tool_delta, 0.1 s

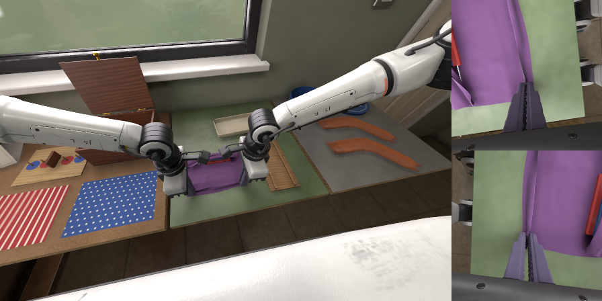R 61 487 243, -8 100 -1, -17 0 99, 6. L -118 487 206, 8 100 2, 17 0 -99, 2. Base. Head -10 52. Camera 501, 0 79 62, 100 0 0

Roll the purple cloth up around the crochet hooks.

R500501503500500500499 L500499503500500500502 E500500
